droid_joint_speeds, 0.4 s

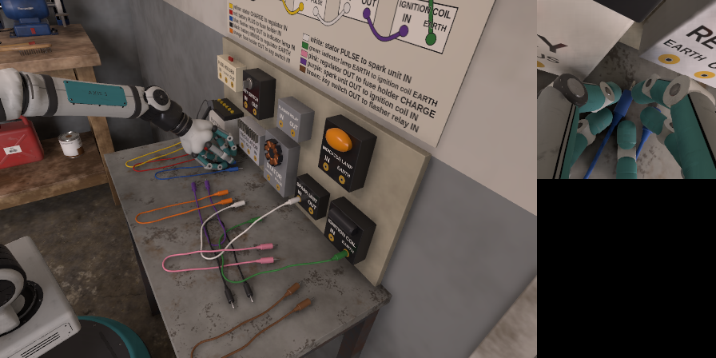R joints -5 1 110 -41 37 168, 653 -50 25, 62 -34 -70, -65 -73 -22, 26, tips 0 -22 147, 20 -7 147, 12 17 147, -12 17 147, -20 -7 146. Torso joints 290. Base. Camera 145 -693 553, 59 55 -59, 71 -70 5

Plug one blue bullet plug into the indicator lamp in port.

[0.00, 0.00, 0.01, -0.01, -0.01, 0.01, 0.95, 0.000, 0.013, -0.008, -0.018, 0.006, -0.010, -0.010, -0.016, -0.011, 0.014, -0.016, -0.011, 0.017, 0.005, -0.010, 0.000, 0.000, 0.000, 0.000]
